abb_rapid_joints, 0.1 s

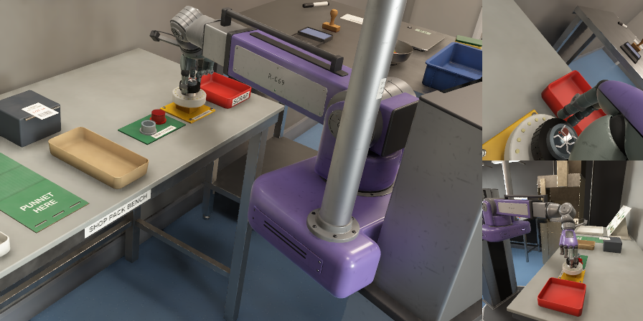R joints -3 89 66 -32 -71 65, 671 -49 81, 0 2 -100, 57 -82 -1, 68, tips 15 6 122, 24 89 123, 6 89 123, -9 31 78, -18 33 70. Torso joints 653. Base. Camera -555 883 776, 63 -59 -51, -63 -77 12
MoveAbsJ [-3.1,88.9,65.7,-31.9,-70.6,64.5], vmax, fine, tool0;
g_MoveTo 67.7;
Set_thumb [15.1,6.3,122.0];
Set_index [23.6,88.6,122.8];
Set_middle [6.0,89.3,123.1];
Set_ring [-9.1,31.2,78.4];
Set_little [-18.3,32.6,69.9];
Set_torso [653.5];
Set_base [0.0,0.0,0.0];

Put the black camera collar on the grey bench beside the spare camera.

MoveAbsJ [-5.6,88.9,114.9,-36.8,-88.0,89.5], vmax, fine, tool0;
Set_thumb [15.2,6.3,122.0];
Set_middle [6.0,89.1,123.1];
Set_ring [-9.2,31.1,77.9];
Set_little [-18.2,32.5,69.9];
